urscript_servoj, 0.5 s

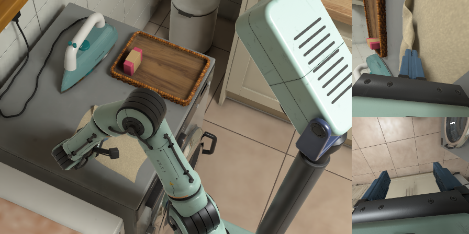R joints -38 5 -5 88 -21 91 32, 295 -105 266, 0 0 -100, 0 100 0, 94. L joints 56 8 -39 123 73 72 -61, 110 515 40, 78 -6 -63, -62 6 -78, 1. Torso joints 279. Camera -514 88 1354, 49 17 -85, 41 -91 5
servoj([-0.6554, 0.0810, -0.0788, 1.5274, -0.3670, 1.5964, 0.5527]) # right
rq_move(0) # right
servoj([0.9697, 0.1468, -0.6756, 2.1517, 1.2664, 1.2592, -1.0562]) # left
rq_move(251) # left
set_torso([0.279])

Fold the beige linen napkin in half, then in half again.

servoj([1.0779, 0.2312, -0.7246, 2.1140, 1.2215, 1.4041, -1.1536]) # left
rq_move(254) # left
